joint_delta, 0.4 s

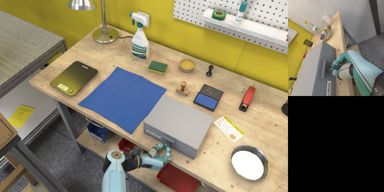R joints -16 114 60 99 -12 -69 25, 450 559 40, 0 97 -26, 93 -9 -36, 3, tips 13 38 124, 23 53 125, 6 59 126, -10 43 55, -22 42 51. Torso joints 916. Camera 621 122 936, -34 54 -77, 85 53 0

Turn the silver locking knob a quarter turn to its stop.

R501489465510446471487501t501500500i500501500m500500500r500500500l501499501
